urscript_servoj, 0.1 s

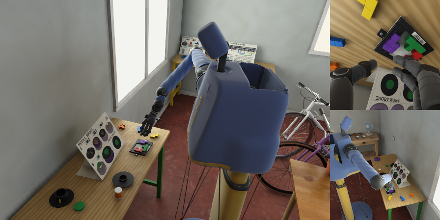R joints 75 88 -118 131 -24 -29 1, 492 -434 101, 43 18 -89, -33 94 4, 35, tips 0 -30 177, 15 28 178, -15 28 178. Torso joints 885. Base. Camera 272 1143 1230, 3 -86 -50, -100 -6 5
servoj([1.3064, 1.5427, -2.0533, 2.2917, -0.4206, -0.5090, 0.0092])
rq_move(196)
set_thumb([0.000, -0.030, 0.177])
set_index([0.015, 0.028, 0.178])
set_middle([-0.015, 0.028, 0.178])
set_torso([0.885])
set_base([0.000, 0.000, 0.0000])

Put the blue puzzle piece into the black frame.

servoj([1.2662, 1.5750, -2.0570, 2.2781, -0.2982, -0.5472, 0.1968])
rq_move(195)
set_thumb([0.000, -0.031, 0.176])
set_base([0.000, 0.000, -0.0006])
